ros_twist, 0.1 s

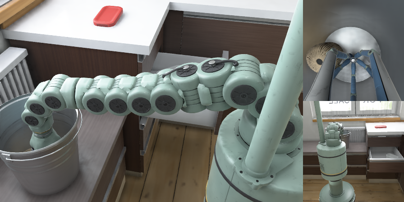R 492 483 581, 8 3 -100, -98 -18 -9, 19, tips 0 -15 190, 14 -5 191, 9 13 190, -10 13 191, -15 -5 191. Camera -247 540 1430, 65 -42 -63, -54 -84 1

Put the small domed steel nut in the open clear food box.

twist: {linear: {x: 0.000, y: 0.000, z: 0.050}, angular: {x: 0.00, y: 0.00, z: 0.00}}
gripper: {position: 0.004}
thumb: {thumb_x: 0.000, thumb_y: 0.000, thumb_z: 0.000}
index: {index_x: 0.000, index_y: 0.000, index_z: 0.000}
middle: {middle_x: 0.000, middle_y: 0.000, middle_z: 0.000}
ring: {ring_x: 0.000, ring_y: 0.000, ring_z: 0.000}
little: {little_x: 0.000, little_y: 0.000, little_z: 0.000}
